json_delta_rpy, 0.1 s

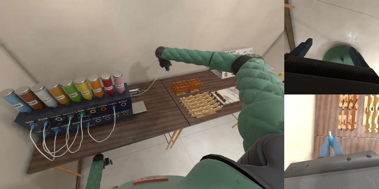R 887 -482 1055, 14 -48 -87, -96 -26 -1, 12. L 439 243 429, 0 0 -100, 0 -100 0, 110. Base. Camera 138 -26 1609, 66 -19 -72, -28 -96 0

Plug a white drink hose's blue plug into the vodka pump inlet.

{"right": {"position": {"x": -0.6, "y": -1.4, "z": 19.8}, "rotation": {"roll": 0.0, "pitch": 0.0, "yaw": 1.8}, "grip": 0.00}}
